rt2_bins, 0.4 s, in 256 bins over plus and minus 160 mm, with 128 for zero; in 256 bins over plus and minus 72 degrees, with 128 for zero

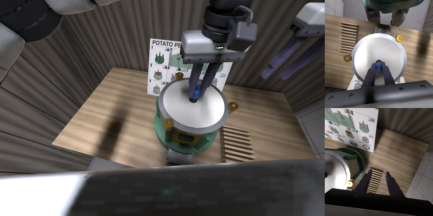R 409 -385 293, 0 0 -100, -12 -99 0, 50. L 370 -123 265, 0 0 -100, -2 100 0, 23. Base. Head -3 56. Camera 141 -4 523, 56 -3 -83, -5 -100 0

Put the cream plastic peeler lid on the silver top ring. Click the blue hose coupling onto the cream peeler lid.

0 128 128 128 128 128 128 155 129 128 126 128 128 128 135 128 128 128 128 128
